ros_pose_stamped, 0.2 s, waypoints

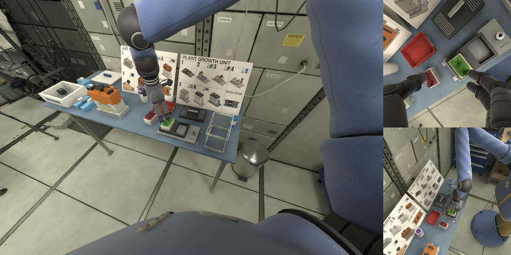R 617 148 138, 18 4 -98, -88 -45 -18, 93, tips 0 -59 176, 15 57 178, -15 58 178. Camera 132 -4 576, 64 -1 -77, -2 -100 0
pose: {position: {x: 0.6171, y: 0.1482, z: 0.1377}, orientation: {x: -0.849, y: 0.521, z: -0.064, w: 0.066}}
gripper: {position: 0.0933}
thumb: {thumb_x: 0.0000, thumb_y: -0.0585, thumb_z: 0.1764}
index: {index_x: 0.0152, index_y: 0.0568, index_z: 0.1782}
middle: {middle_x: -0.0152, middle_y: 0.0578, middle_z: 0.1777}

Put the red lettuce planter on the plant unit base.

pose: {position: {x: 0.6482, y: 0.1973, z: 0.1277}, orientation: {x: -0.682, y: 0.724, z: 0.015, w: 0.102}}
gripper: {position: 0.0936}
thumb: {thumb_x: 0.0000, thumb_y: -0.0583, thumb_z: 0.1762}
index: {index_x: 0.0152, index_y: 0.0569, index_z: 0.1782}
middle: {middle_x: -0.0152, middle_y: 0.0573, middle_z: 0.1776}
